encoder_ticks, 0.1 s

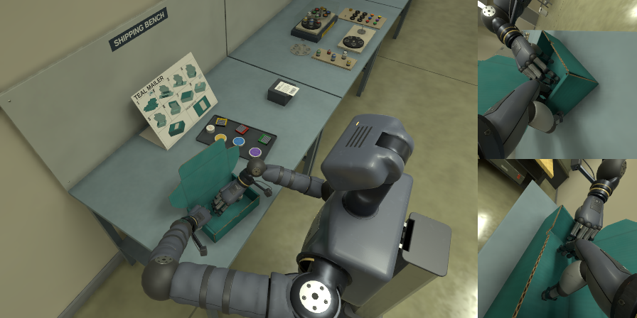R joints 4 15 -13 107 -137 72 124, 467 -114 22, 24 2 -97, 35 93 11, 89, tips 15 -5 125, 21 99 125, 4 99 125, -12 100 122, -27 98 105. L joints 89 20 -134 84 -9 12 56, 529 9 32, 38 -14 -91, 30 95 -2, 18, tips 14 -37 120, 20 -71 124, 5 -70 124, -12 -67 121, -27 -69 109. Torso joints 795. Base. Camera 107 454 1152, 30 -56 -77, -88 -47 -1
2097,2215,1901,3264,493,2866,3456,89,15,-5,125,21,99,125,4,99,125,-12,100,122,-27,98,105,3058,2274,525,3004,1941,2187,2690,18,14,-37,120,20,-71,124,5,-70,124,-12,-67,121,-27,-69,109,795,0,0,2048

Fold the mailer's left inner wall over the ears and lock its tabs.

2096,2211,1904,3248,507,2854,3446,74,25,4,126,21,99,125,4,98,125,-12,100,122,-28,100,105,3055,2263,515,2985,1942,2187,2695,4,19,-61,110,20,-52,120,5,-61,122,-12,-63,120,-27,-69,109,794,0,0,2048
